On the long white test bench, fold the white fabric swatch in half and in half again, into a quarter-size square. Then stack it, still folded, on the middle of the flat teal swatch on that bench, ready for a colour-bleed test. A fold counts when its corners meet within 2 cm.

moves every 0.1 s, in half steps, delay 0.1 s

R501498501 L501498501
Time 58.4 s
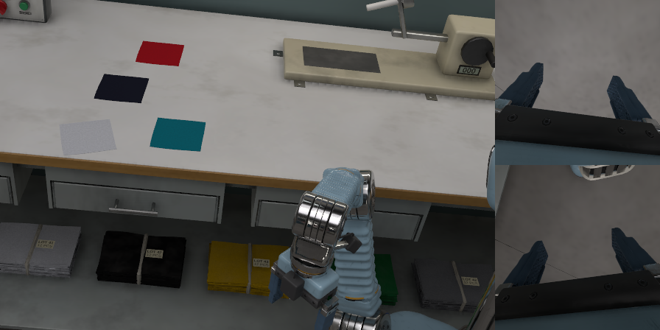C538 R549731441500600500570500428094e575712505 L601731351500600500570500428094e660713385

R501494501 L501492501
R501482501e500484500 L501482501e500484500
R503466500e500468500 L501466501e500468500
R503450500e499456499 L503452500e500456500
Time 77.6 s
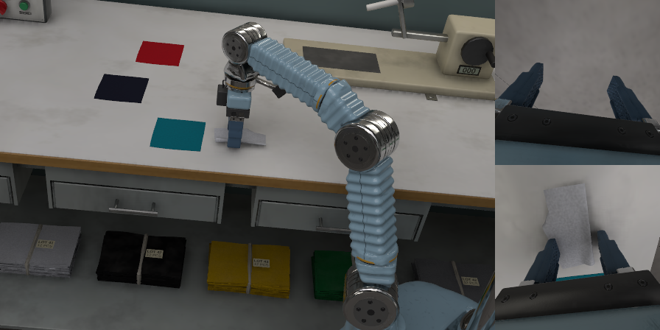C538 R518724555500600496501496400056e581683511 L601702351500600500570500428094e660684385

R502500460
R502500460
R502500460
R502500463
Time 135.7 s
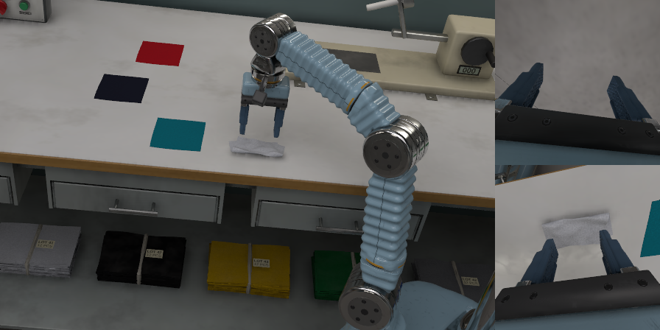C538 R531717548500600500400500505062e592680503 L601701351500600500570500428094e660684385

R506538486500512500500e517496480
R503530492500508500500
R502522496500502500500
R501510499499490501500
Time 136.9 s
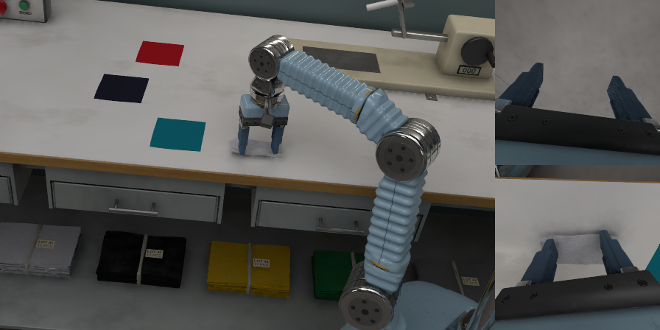C538 R531723547500600500402500480062e596680502 L601701351500600500570500428094e660684385

hold
R501480504498510507500
R501460507499520514493
R500442518499526520500
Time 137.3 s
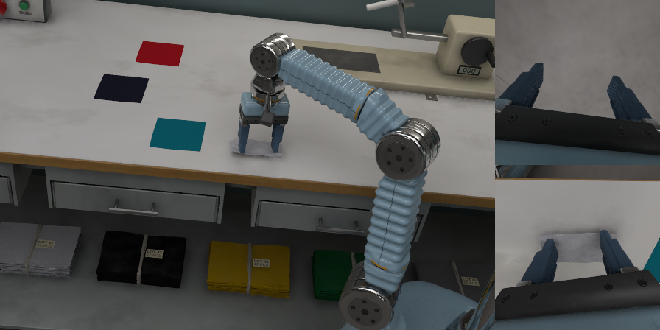C538 R531719548494600500401494488055e596680502 L601701351500600500570500428094e660684385

R500440524498528521493
R500458521498520515493
hold
R501496501500500500494
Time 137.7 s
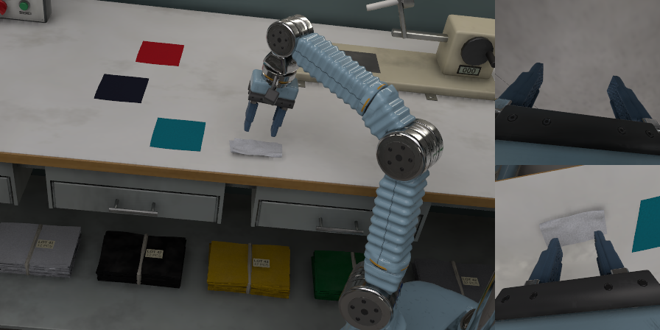C538 R531712551486599500401486499048e597680502 L601701351500600500570500428094e660684385

hold
hold
hold
hold
R502514487500506492520
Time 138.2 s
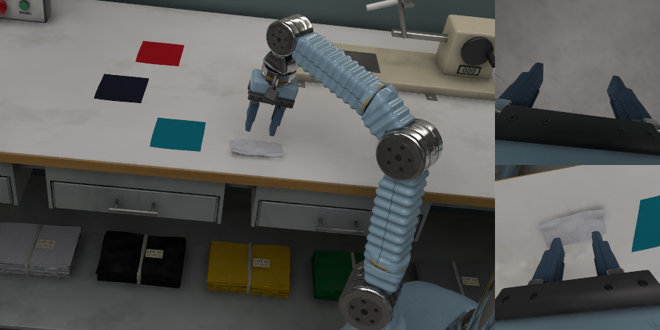C538 R531712551487599500401487499042e596680502 L601701351500600500570500428094e660684385

R504530478499512484500
R503542473498514480500
R504540480500510482500
R502534487501506489500
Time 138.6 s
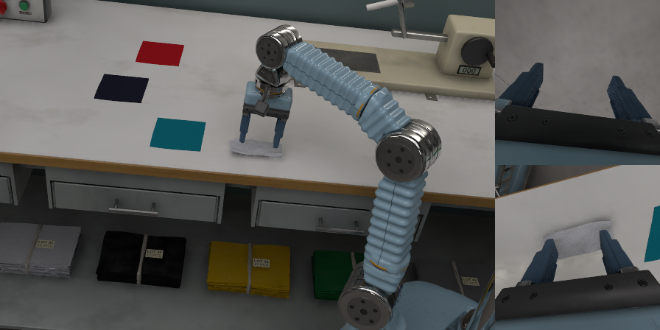C538 R531720546498600500400498507062e595680501 L601701351500600500570500428094e660684385

R503524494499502496500
R501512499500490500500
R500504500500478500500
R500498500500472500500
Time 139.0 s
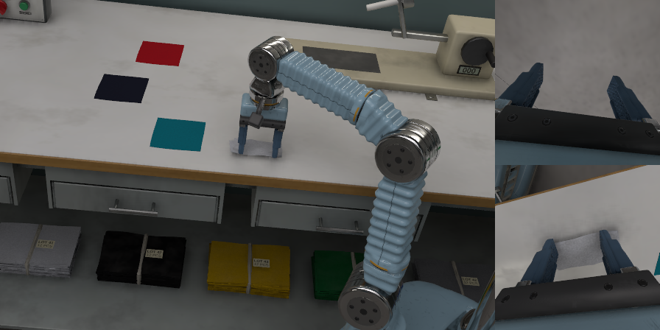C538 R531723545500600500400500498062e596680501 L601701351500600500570500428094e660684385

R503496500499472501500
R503496500499482501500
R501492501
R501478504500504506500
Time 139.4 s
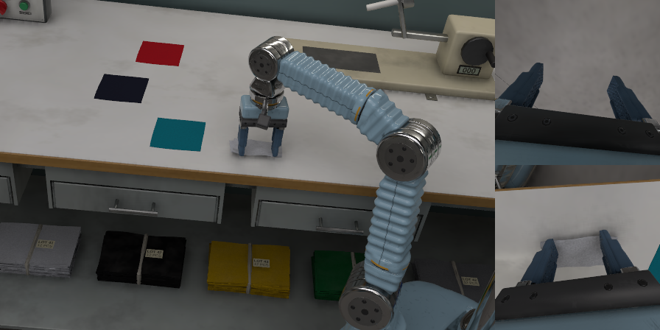C538 R531723545500600500401500488062e596680502 L601701351500600500570500428094e660684385

R501462510501510513493
R503446524499516520500
R502440536498516521500
R503456530499512514493
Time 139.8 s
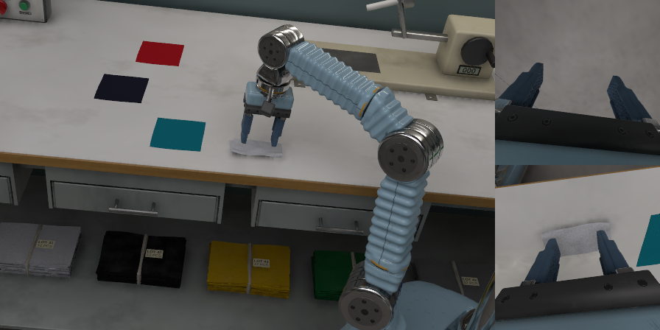C538 R531713550487599499401487498049e597680502 L601701351500600500570500428094e660684385

hold
R501496501501502501494
hold
hold
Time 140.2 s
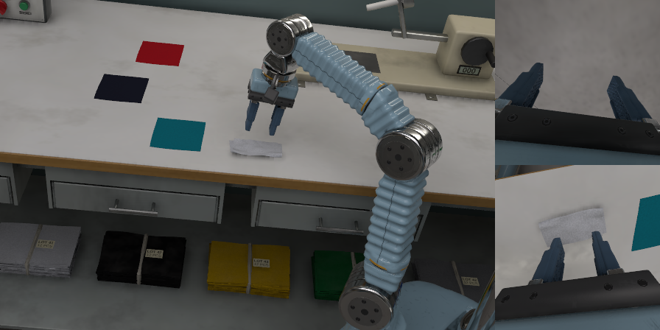C538 R531712551486599500401486499042e597680502 L601701351500600500570500428094e660684385

hold
hold
R502516490499504490520
R502534482498508483500
R500544479498510480500
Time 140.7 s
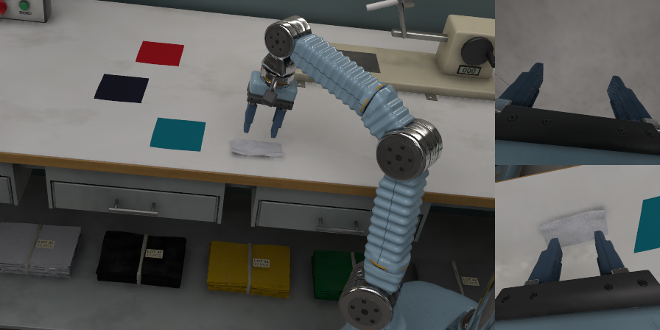C538 R531715549492600500400492502062e596680502 L601701351500600500570500428094e660684385

R501542483498510483500
R502536487501506489500
R502526493
R502512496500492500500
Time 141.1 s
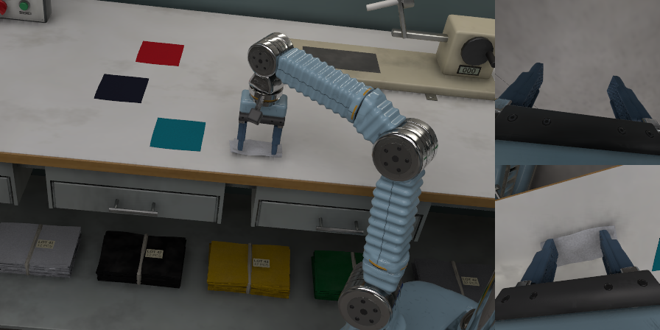C538 R531723546500600500400500506062e595680501 L601701351500600500570500428094e660684385

R502504496500484500500
R503498494500478500500
R503496494500478500500
R503496494499478501500
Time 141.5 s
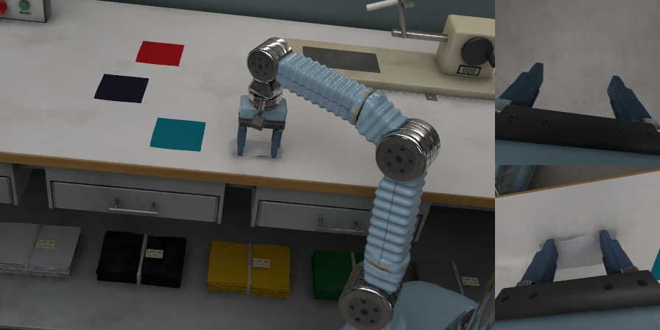C538 R531724545500600500400500493062e596680502 L601701351500600500570500428094e660684385

R503498494499480501500
R502498496500486500500
R501496499
hold
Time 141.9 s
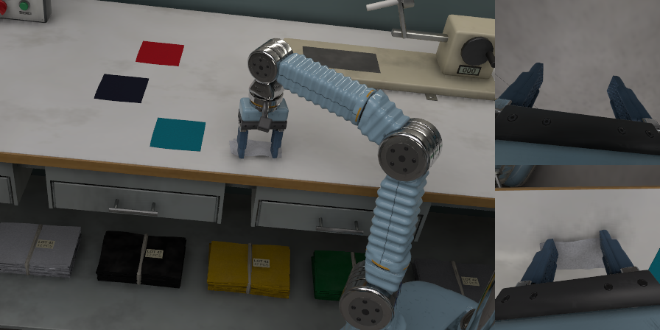C538 R531724544500600500401500483062e597680502 L601701351500600500570500428094e660684385

hold
hold
R501498499500496500500
R503500497500490500500
R503500497499488501500
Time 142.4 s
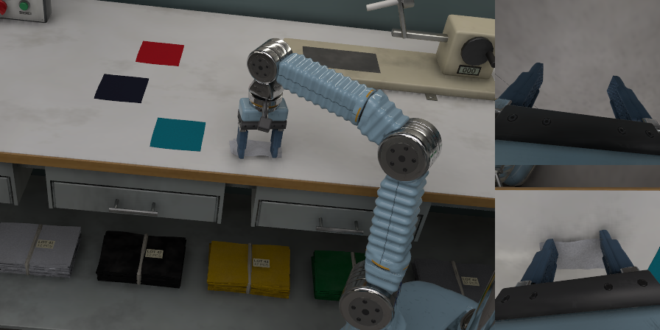C538 R531724544501600500402501481062e597680502 L601701351500600500570500428094e660684385

R503500497499488501500
R503500497500490500500
R503498497501494501500
R501488501500502506500
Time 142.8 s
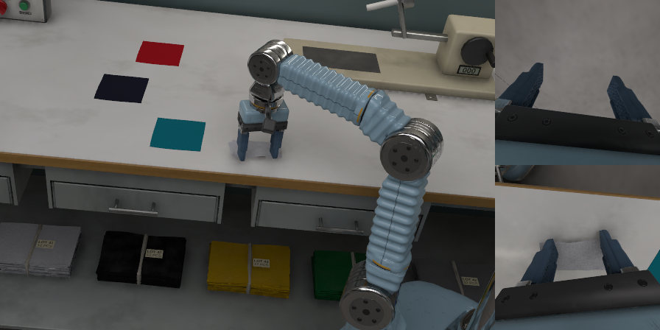C538 R531724544499600500403499474062e598680502 L601702351500600500570500428094e660684385

R501476504498512507493
R502462514497520511500
R500454521498522513493
R503450533498524515500
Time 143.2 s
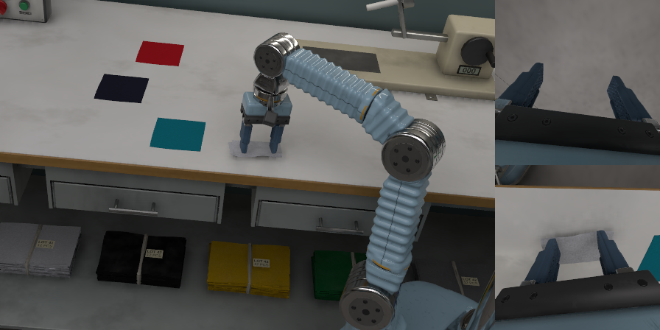C538 R531717547492600499401492487048e598680502 L601701351500600500570500428094e660684385

R501452537498522515494
R503466527498516510500
R502484511
R501496501
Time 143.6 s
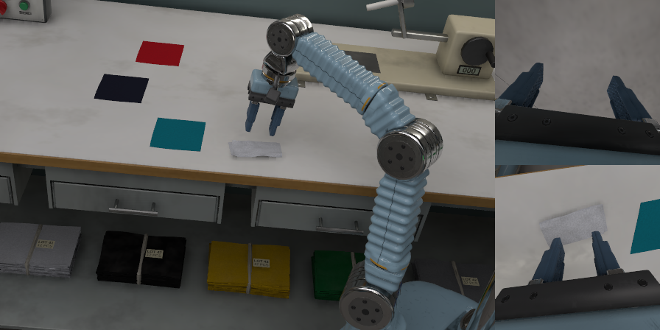C538 R531712551486599499401486496042e597680503 L601701351500600500570500428094e660684385

hold
hold
R496518490500496492500
R493538480502492482500
R491550478502490479500
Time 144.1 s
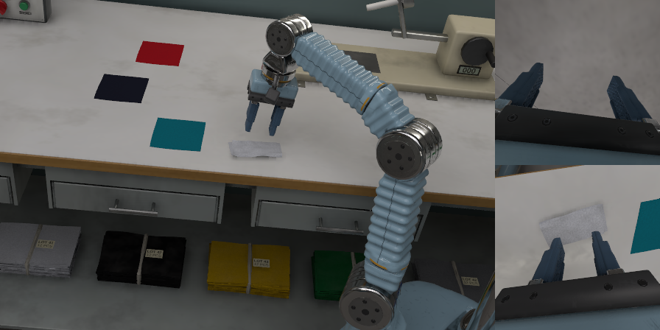C538 R530716549492600499401492493042e595680503 L601701351500600500570500428094e660684385

R495548483501492483500
R498540491
R500528497500498497500
R503512500
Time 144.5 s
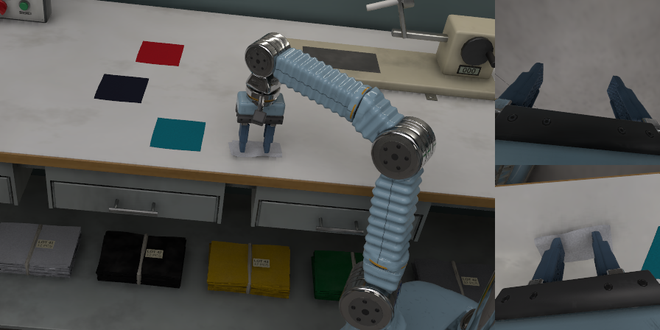C538 R529725547500600500401500489042e594680503 L601701351500600500570500428094e660684385

R503504500
R503504500500500500493
hold
hold
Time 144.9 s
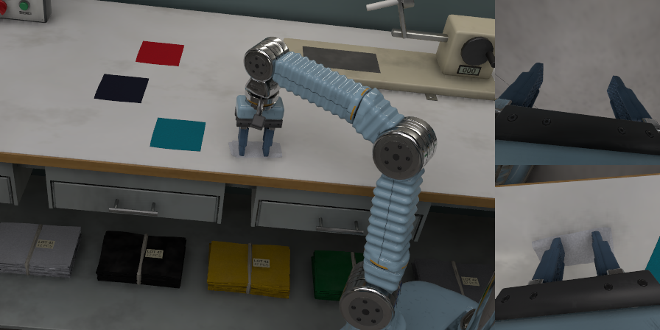C538 R529724547500600500401500489035e595680503 L601702351500600500570500428094e660684385

R500504500499500499497
hold
hold
R501504501499500501493
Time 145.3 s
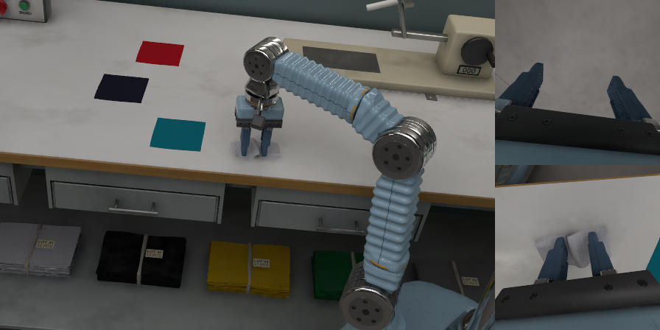C538 R529724547500600500401500489032e594680503 L601702351500600500570500428094e660684385

hold
R501504501500500500496
hold
hold
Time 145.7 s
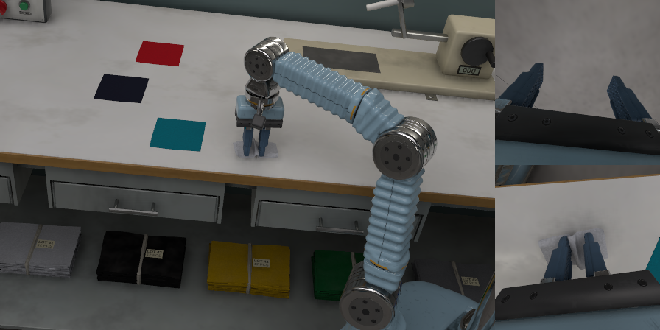C538 R529724546500600500401500489022e594680503 L601702351500600500570500428094e660684385

hold
R501504501499500501493
hold
R501504501500500500496
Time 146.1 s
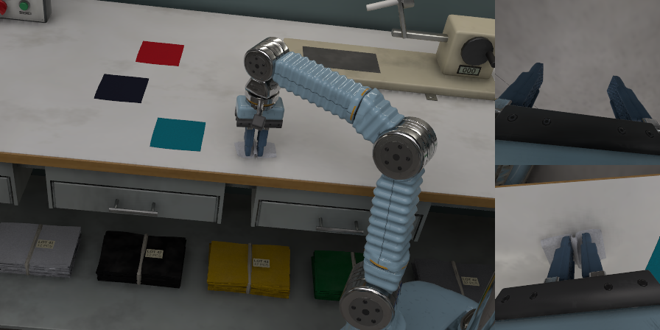C538 R529724546499600500401499489016e595680503 L601702351500600500570500428094e660684385

hold
hold
hold
R501504501499500499495
hold
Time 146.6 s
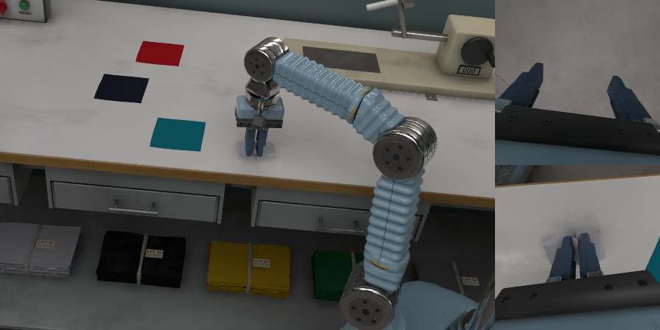C538 R529724547500600500401500489007e594680503 L601702351500600500570500428094e660684385

R501504501499500501497
hold
hold
hold
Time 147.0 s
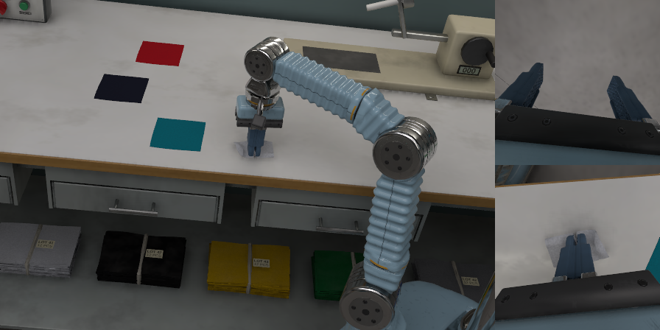C538 R529724547499600500401499489003e595680503 L601702351500600500570500428094e660684385

R501504501499500499497
hold
hold
R501504501500500500504
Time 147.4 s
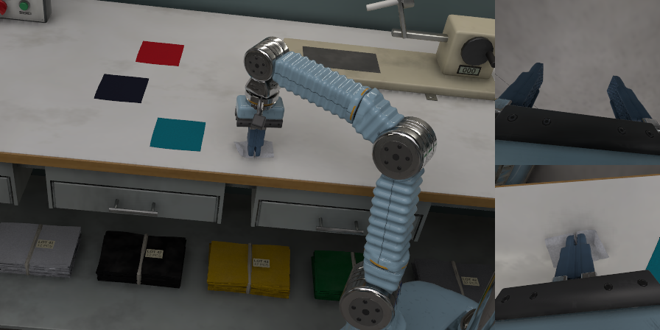C538 R529724547500600500401500489003e594680503 L601702351500600500570500428094e660684385

hold
hold
R500494500500500508500e506498489
R499478501498500521500
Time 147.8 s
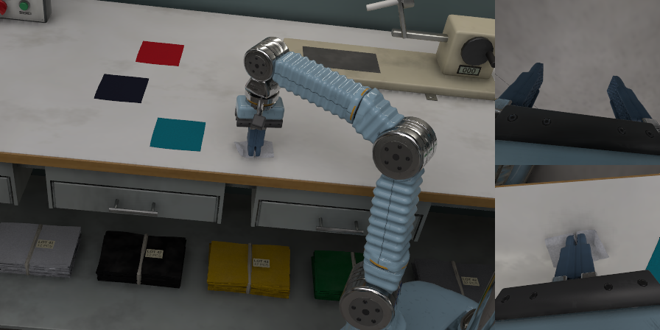C538 R529724547500600500401500489003e595680502 L601702351500600500570500428094e660684385

R496464501496500531500
R492460500497500535500
R486462499498500537500
R483466499497502538500
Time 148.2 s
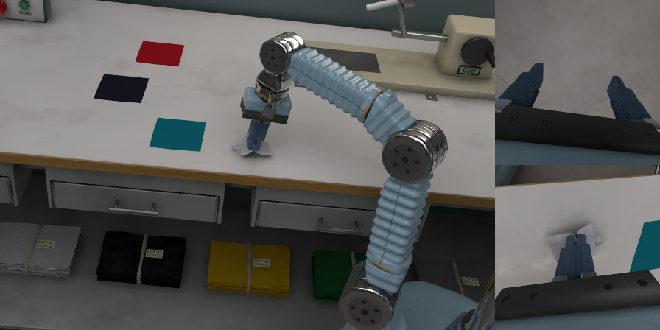C538 R527719546480598498403480489003e602680500 L601701351500600500570500428094e660684385

R480472499494500538500
R480478499495500537500
R479482498497500538500
R477484499497500538500
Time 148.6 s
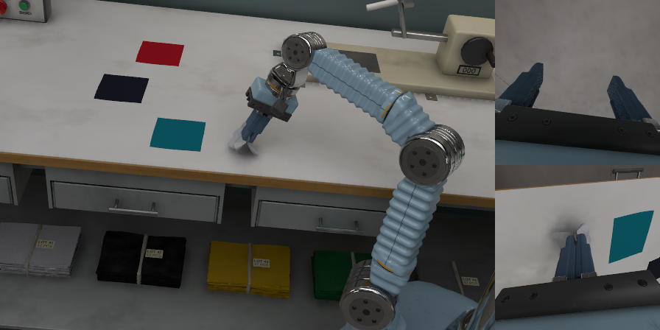C538 R523714546456590495411455491003e610681500 L601701351500600500570500428094e660684385

R477488499497500538500
R477492499497500538500
R482494498497500538500
R485496498497500538500
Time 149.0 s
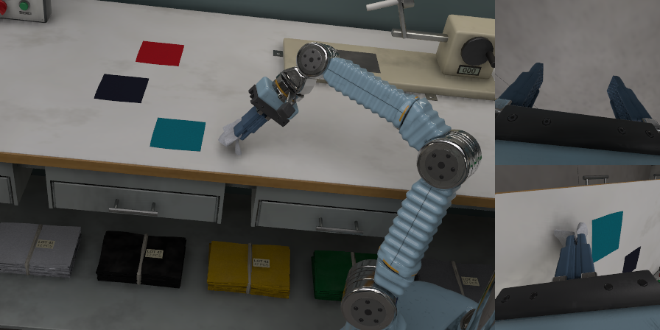C538 R518712545432573492428432492003e619683501 L601701351500600500570500428094e660684385

R486500499497502538500
R489504499497500538500
R494506500497500538500
R499506499497500538500
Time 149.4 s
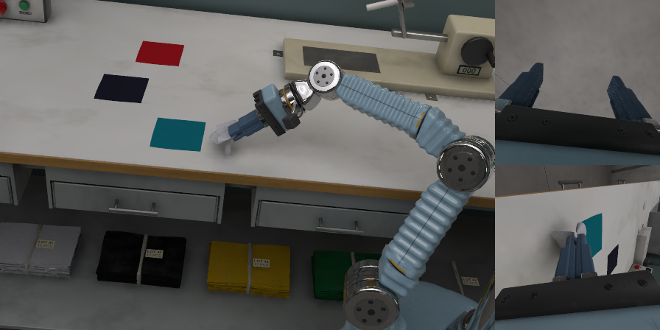C538 R515713545416553491447415494003e630688505 L601701351500600500570500428094e660684385

R514510501496500528500
R532512503498500513500
R548512505
R552512504500500497500
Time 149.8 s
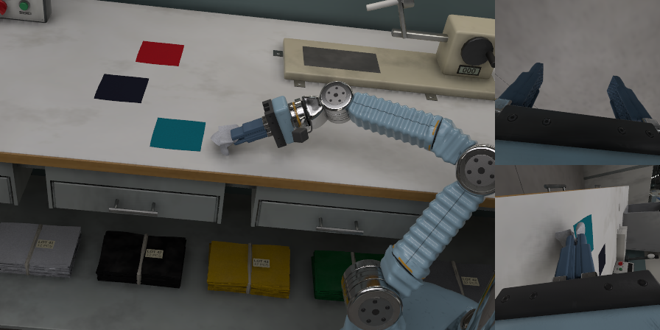C538 R519715546410542490458409496003e640694508 L601701351500600500570500428094e660684385

R554512506500500497500
R554512506
R549512507501500489500
R542512505501500475500
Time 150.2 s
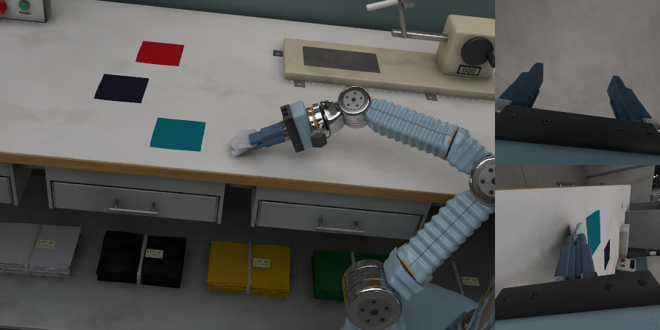C538 R529718547410543491457410496003e646697504 L601701351500600500570500428094e660684385

R535514503503500465500
R534514505503500462500
R531502504503500470500
R524480503501498483500
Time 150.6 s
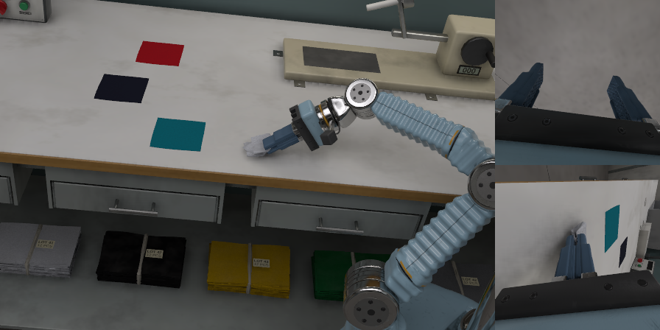C538 R537721547423563492437423494003e639691497 L601701351500600500570500428094e660684385

R515464502
R504456502
R499464501500500500500
hold
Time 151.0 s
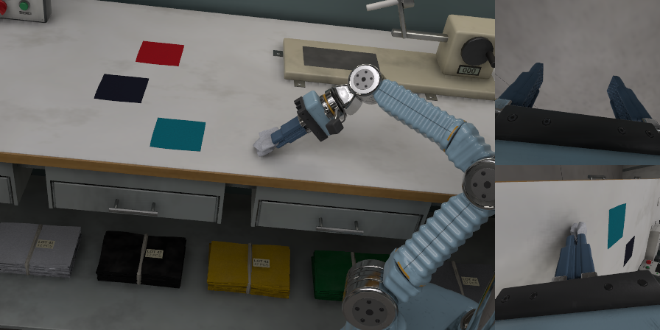C538 R539715548425566491435424493003e637690496 L601701351500600500570500428094e660684385

hold
hold
hold
R481492503500502500500
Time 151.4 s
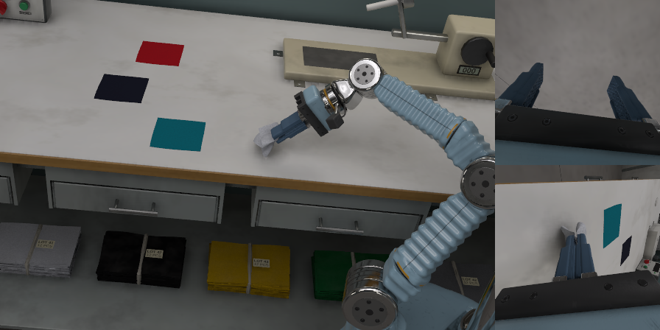C538 R539714548425565492435424493003e637690496 L601701351500600500570500428094e660684385

R459488505
R431486511500504500500
R414484513500506500500
R400484515501506501500
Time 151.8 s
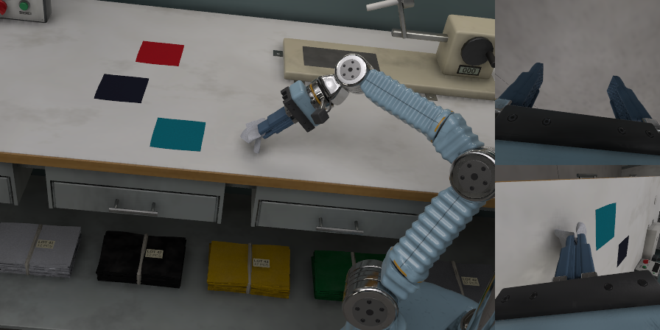C538 R524711550425566494434425495003e628686500 L601701351500600500570500428094e660684385

R393488516501506501500
R389492517501506501500
R389494517
R390496516500506503500
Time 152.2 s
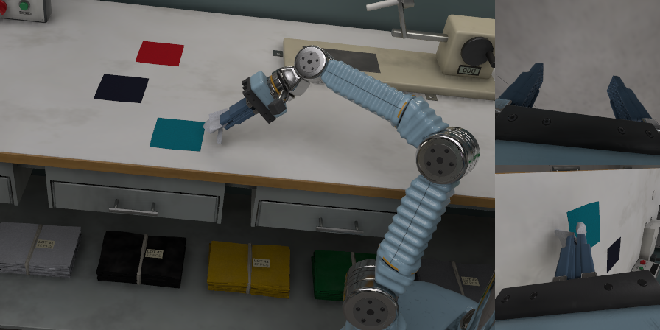C538 R505710552425566496434425497003e611682505 L601701351500600500570500428094e660684385

R397500515500506503500
R410506514500506503500
R424510512501506501500
R447518510501508501500
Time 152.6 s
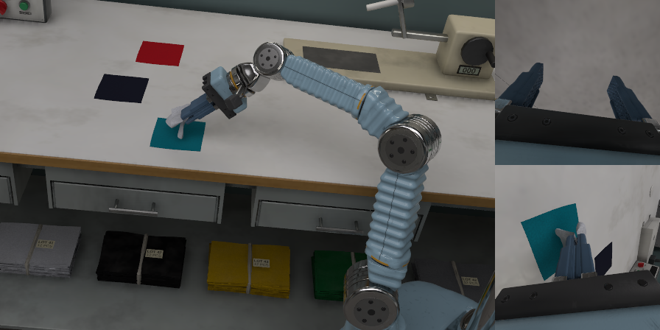C538 R485712555425566499434425500003e595681509 L601701351500600500570500428094e660684385

R471522507501508501500
R500526506
R521526502
R535524500
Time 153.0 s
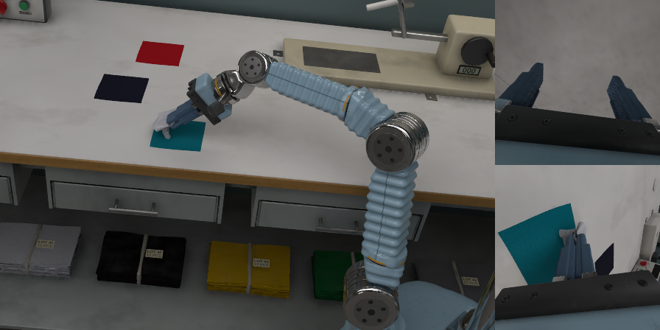C538 R484717556424566502434424501003e594681509 L601701351500600500570500428094e660684385

R540520499
R541516498
R540512499
R528504499
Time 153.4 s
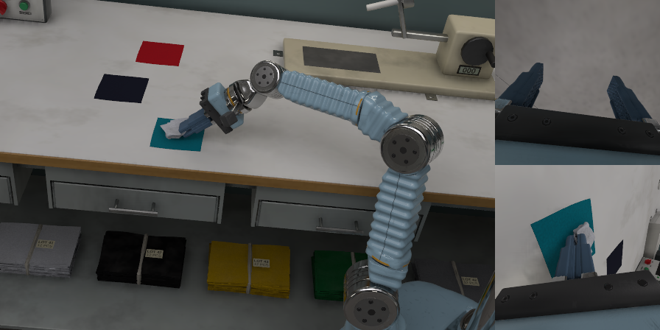C538 R491721555424565502435424501003e601681508 L601701351500600500570500428094e660684385

hold
R503498500
R501498501
hold
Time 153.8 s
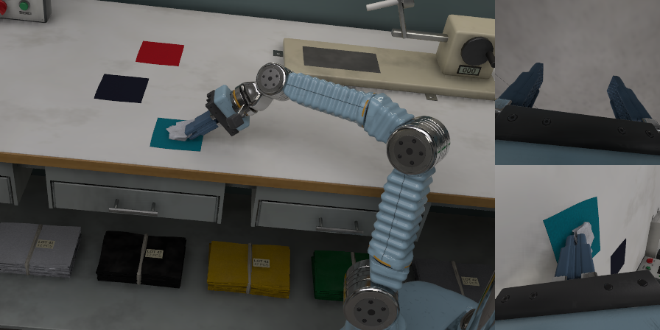C538 R493722555425566502434425501003e602681508 L601701351500600500570500428094e660684385

hold
R499492501500500500513
R494486500500500500527
R492484500
R493484501
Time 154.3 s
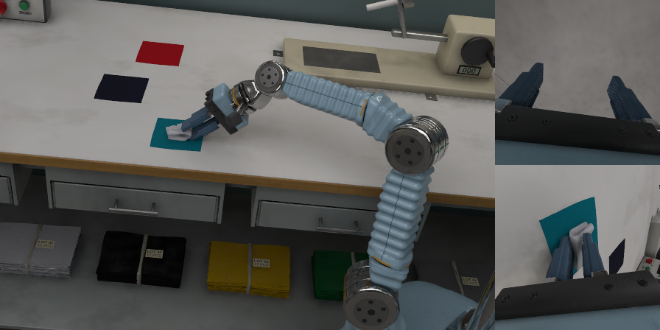C538 R491720555425566502434424501030e601681508 L601701351500600500570500428094e660684385

R511490501
R533488500
R554476500
R561464499
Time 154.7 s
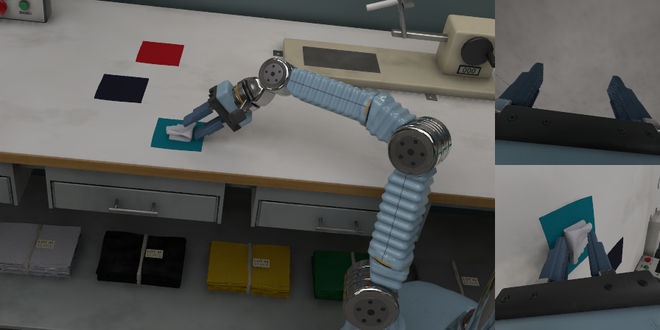C538 R498717555425566502434425501030e605681507 L601701351500600500570500428094e660684385

R552444498
R537434499
R518436500
R508446500
